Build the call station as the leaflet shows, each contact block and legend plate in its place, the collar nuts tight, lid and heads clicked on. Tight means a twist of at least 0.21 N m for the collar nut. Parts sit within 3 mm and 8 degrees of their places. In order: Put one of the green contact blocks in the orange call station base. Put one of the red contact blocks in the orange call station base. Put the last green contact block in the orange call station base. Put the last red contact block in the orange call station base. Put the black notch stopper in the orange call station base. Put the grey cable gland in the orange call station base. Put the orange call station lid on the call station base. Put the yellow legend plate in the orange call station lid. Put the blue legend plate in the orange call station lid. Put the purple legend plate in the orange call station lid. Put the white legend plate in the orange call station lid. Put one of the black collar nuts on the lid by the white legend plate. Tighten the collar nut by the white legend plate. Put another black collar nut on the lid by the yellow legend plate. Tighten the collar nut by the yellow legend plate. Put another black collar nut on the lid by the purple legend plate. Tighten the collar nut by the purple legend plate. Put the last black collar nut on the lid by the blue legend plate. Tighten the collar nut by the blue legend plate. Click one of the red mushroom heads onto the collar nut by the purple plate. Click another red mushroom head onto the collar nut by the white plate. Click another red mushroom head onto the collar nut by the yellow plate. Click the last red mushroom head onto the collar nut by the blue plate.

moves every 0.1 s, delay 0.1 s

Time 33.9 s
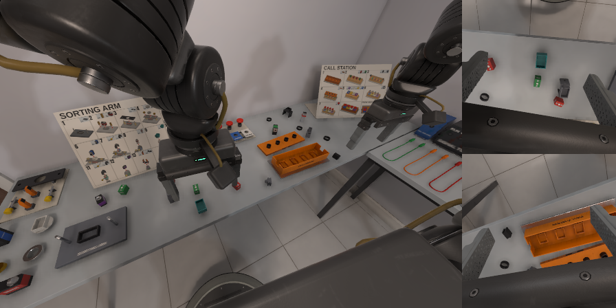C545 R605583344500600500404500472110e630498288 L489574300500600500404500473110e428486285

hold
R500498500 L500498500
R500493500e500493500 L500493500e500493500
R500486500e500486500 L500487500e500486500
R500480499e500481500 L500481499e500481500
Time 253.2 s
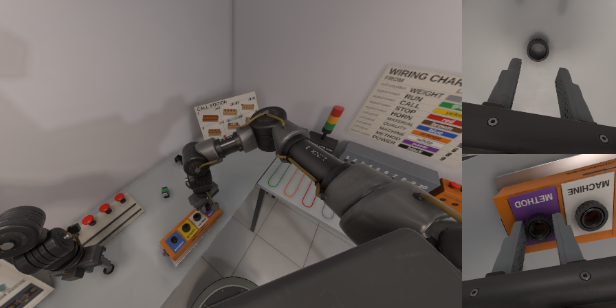C545 R477662333501600500433501426031e530569345 L391664282500600500597500524040e348561254

R500500500500500500509
hold
hold
R501500500500499500500
R499500500500483501500
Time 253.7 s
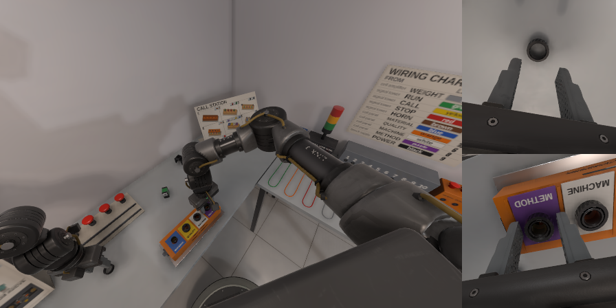C545 R477662333501600500433501426040e530569345 L391664282500600500597500524040e348561254

R498499500500461501500
R498499499500446501500
R499499500500443500500e493483499
R500500500500442500500
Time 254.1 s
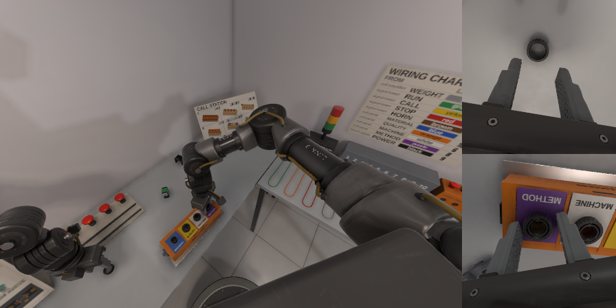C545 R476662333500600500473500404040e529567345 L391664282500600500597500524040e348561254

R500500500500442500500
R500500499500442500500
R500499500500443500500e491485498
R500500500500442500500
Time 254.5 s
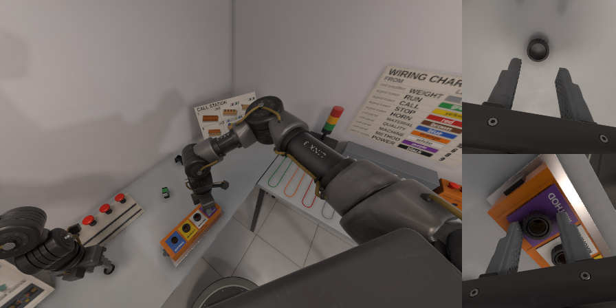C545 R476663333500600500553500416040e526561345 L391664282500600500597500524040e348561254

R500500500500442500500
R501499500500443500500e491483496
R501500500500442500500
R500499500500443500500e495491498
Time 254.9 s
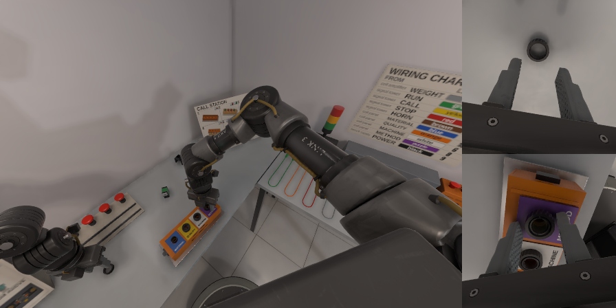C545 R476662333500600500598500483040e523554343 L391664282500600500597500524040e348561254

R500500500500443500500e500499500
R500500500500443500500e501500501
R501500500500442500500e502503501
R500499500500443500500
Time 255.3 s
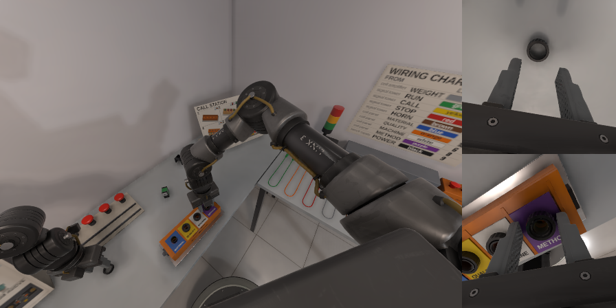C545 R476662333500600500579500561040e521552343 L391663281500600500597500524040e348560254

R500501500500442500500e501501501
R500499500500442500500
R501500500500442500500e502502501
R500499500500442500500
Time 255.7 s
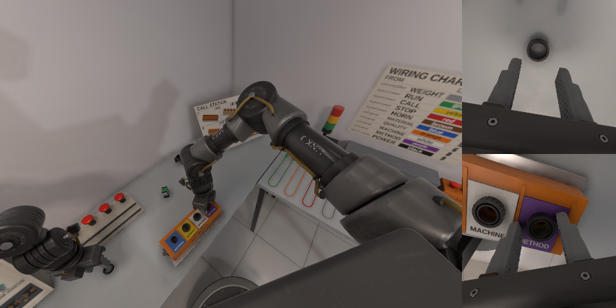C545 R476662333500600500519500598040e521551343 L391663282500600500597500524040e348560254

R500501500500443500500e501502501
R500500500500443500500e503503502
R500500500500443500500
R500500500500459500500e498497499
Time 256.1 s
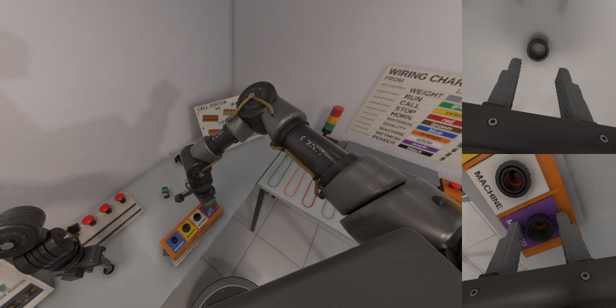C545 R476662333500600500432500574040e521552343 L391664282500600500597500524040e348561254

R500499500500481500500
hold
R501500500500500500500
R500500501500500500460
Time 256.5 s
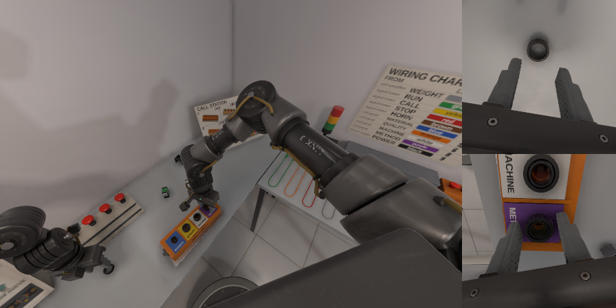C545 R476662333500600500410500544040e521551343 L391664282500600500597500524040e348561254

hold
hold
hold
hold
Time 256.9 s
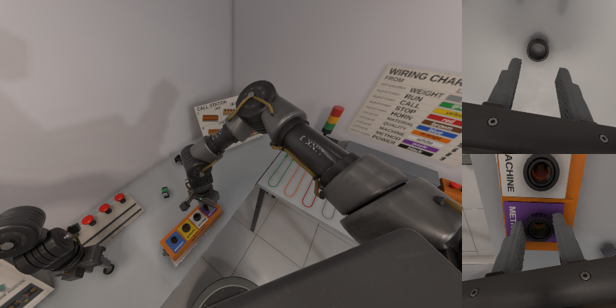C545 R476662333500600500410500544031e521551342 L391664282500600500597500524040e348561254

hold
R499500500500501500500
R499500500500517500500
R499500500500539500500
R499500500500553501500
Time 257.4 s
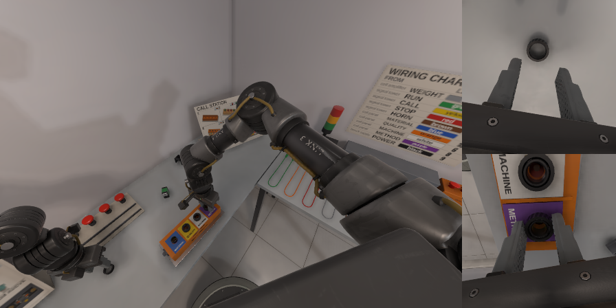C545 R476662333501600500414501551030e521552343 L391664282500600500597500524040e348561254

R500500500500558501500
R500500499500558500500
R500500499501558500500
R500500499501558500500
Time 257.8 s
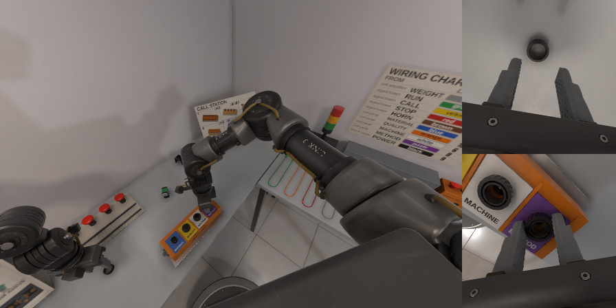C545 R476662333501600500486500599030e525558344 L391664281500600500597500524040e348561254

R500500499500558500500e507512502
R500500498500558500500
R500500498500558500500
R500500498500558500500
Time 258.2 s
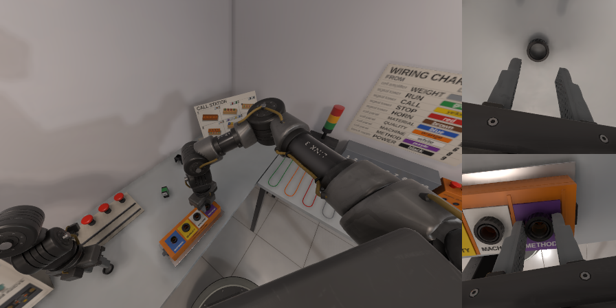C545 R476661333500600500556500583030e528563345 L391663281500600500597500524040e348560254

R499500498500557500500e502511499
R499500498500557500500e499502499
R499500497500558500500e501499500
R499500497500558500500e500499500
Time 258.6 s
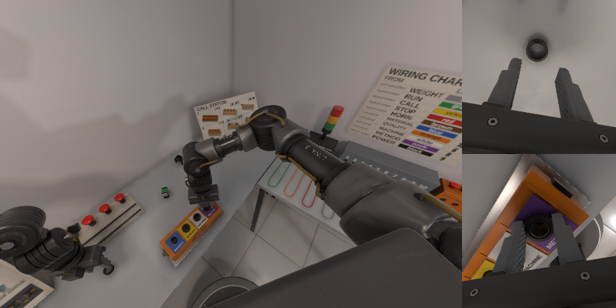C545 R476663333500600500600500505030e529568345 L391664282500600500597500524040e348561254

R499500497500558500500
R498500497500557500500e498501499
R498500497500558501500e500501500
R498500498500557501500e498497500
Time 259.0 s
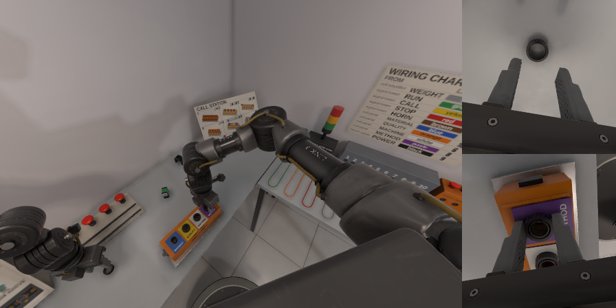C545 R476663333500600500571500429030e529569345 L391664282500600500597500524040e347561254

R498500498500557501500
R497500498500558501500e500499500
R497500498500557501500e500499500
R497500498500557501500e499498500
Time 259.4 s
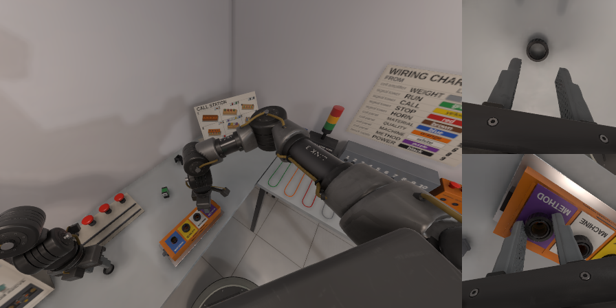C545 R476663333500600500496500400030e529569345 L391664282500600500597500524040e347561254

R497500499500557501500e500501500
R497500499500541501500
R497500499501519501500
hold
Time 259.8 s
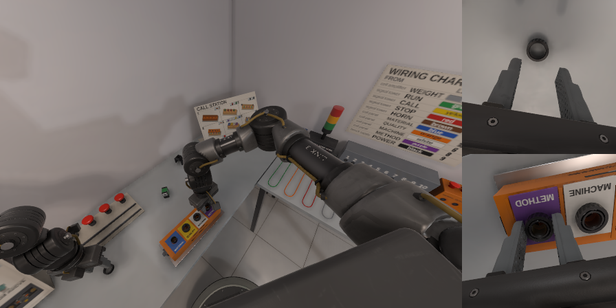C545 R476663333500600500435500424030e530569345 L391664282500600500597500524040e348561254

hold
R499500500500500500500
hold
hold
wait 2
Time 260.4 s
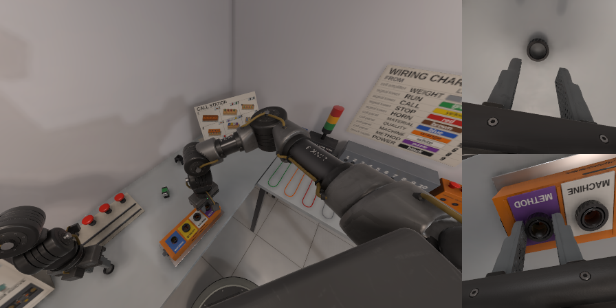C545 R476663333500600500433500426030e530569345 L391664282500600500597500524040e348561254

R500500500500500500500
hold
hold
hold
R500500500500500500500
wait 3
R500500500500500500510
hold
hold
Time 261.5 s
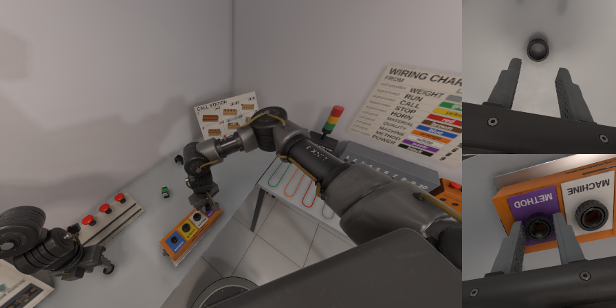C545 R477663333500600500433500426039e530569345 L391664282500600500597500524040e348561254

hold
R500500500500494500500
R499500500500473500500
R498499499500453500500
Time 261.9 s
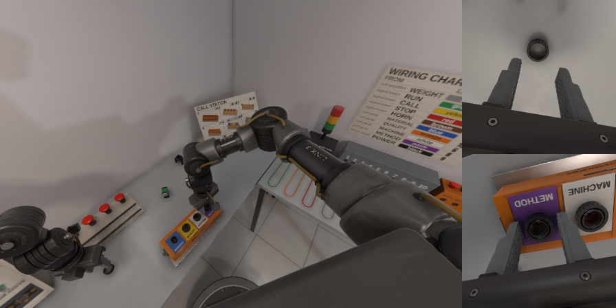C545 R476663333500600500438500421040e530569345 L391664282500600500597500524040e348561254

R498499499500444500500e493486499
R499500500500443500500
R500500500500442500500
R501500500500442500500e495485499
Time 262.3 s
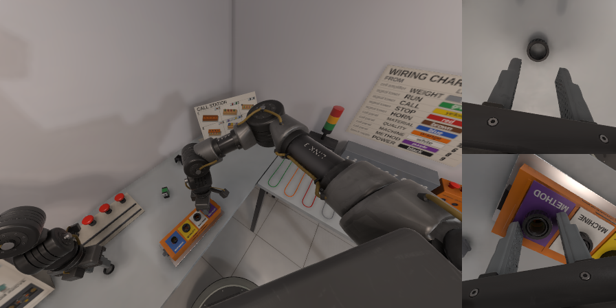C545 R476663333500600500513500401040e528564345 L391664282500600500597500524040e348561254

R501499500500443500500
R500499500500443500500e492483497 Le501501500
R499499500500442500500
R500500500500443500500
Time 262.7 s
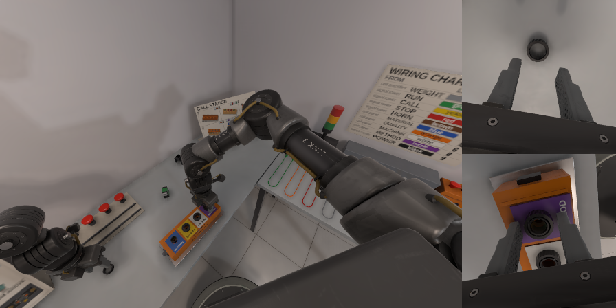C545 R476662333500600500582500443040e525558344 L391664282500600500597500524040e348561254

R500500500500442500500e491484496
R500500500500442500500e494491497
R500500500500442500500
R500500499499442500500e501500501
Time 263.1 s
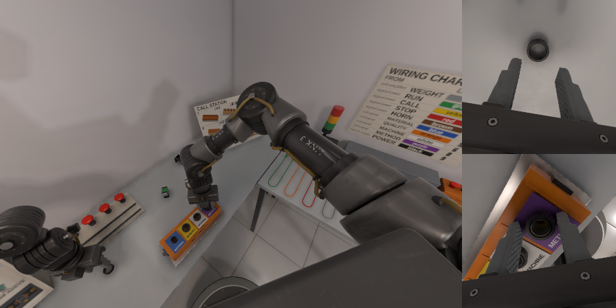C545 R476662333500600500598500521040e521552343 L391663282500600500597500524040e348561254

R500499500500442500500e502499502
R501500500500442500500e502503501
R500500500500442500500
R500500500500443500500e499497500
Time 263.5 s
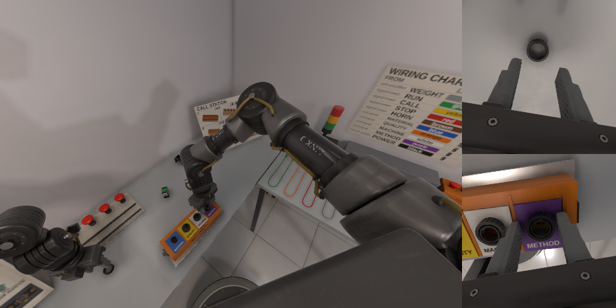C545 R476662333500600500550500587040e521552343 L391663282500600500597500524040e348560254

R500499500500443500500e502500502
R501500500500443500500e503502502
R501501500500442500500e502503501
R500500500500443500500e500500500
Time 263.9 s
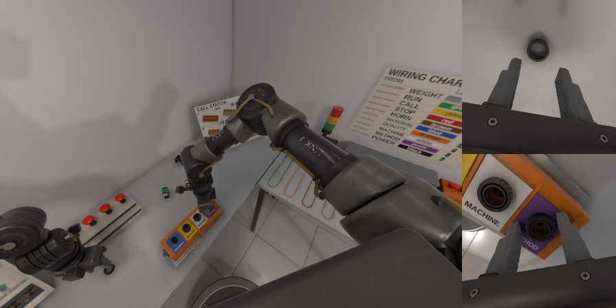C545 R476663333500600500470500595040e521553343 L391664282500600500597500524040e348561254

R500499500500443500500e499500499
R500499500500448500500
R500500500500467500500
hold
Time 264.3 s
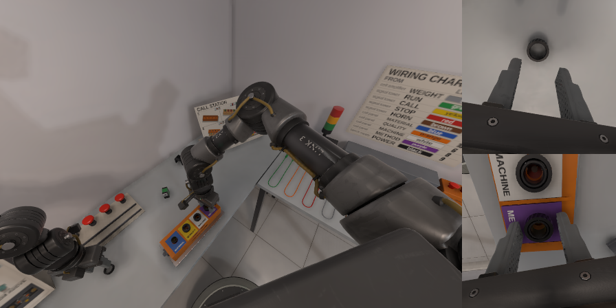C545 R476663333500600500416500554040e521552343 L391664282500600500597500524040e348561254

R500500500
hold
R501500500500500500460
hold
hold
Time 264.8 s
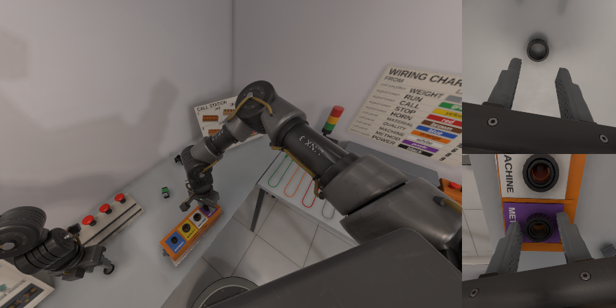C545 R476663333500600500410500544040e520551342 L391664282500600500597500524040e348561254

hold
hold
hold
R499500500500505500500
R499500500500523500500
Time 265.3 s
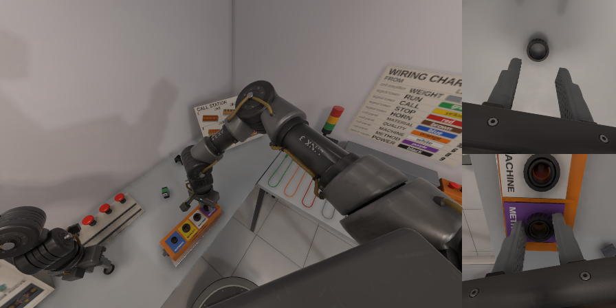C545 R476663333500600500410500544031e520551342 L391664282500600500597500524040e348561254

R499500500500542500500
R499500500500551500500
R500500500500553500500
R500500499500553500500
